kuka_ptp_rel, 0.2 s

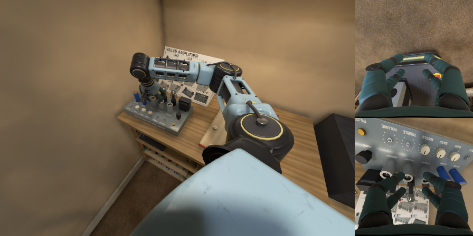R joints 77 57 -74 101 65 -99 11, 521 -335 983, 18 -28 -94, 88 48 2, 35, tips 18 -25 131, 19 26 131, -19 25 130, -19 -25 131. L joints -1 30 -87 42 -152 13 50, 51 316 418, -10 0 -100, 98 -17 -10, 40, tips 19 28 131, 19 -28 131, -19 -28 131, -19 27 131. Torso joints 703. Base. Head -47 50. Camera 103 -58 1398, 44 -47 -77, -73 -68 0

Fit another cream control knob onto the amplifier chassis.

R: PTP_REL {A1 -0.01, A2 0.06, A3 0.01, A4 0.04, A5 0.01, A6 0.02, A7 -0.01}
R: GRIP(35.4)
L: PTP_REL {A1 -0.03, A2 0.00, A3 0.07, A4 0.03, A5 -0.10, A6 0.04, A7 0.05}
L: GRIP(40.1)
SET_base({forward 13.6, left 30.7, turn_left -5.67})
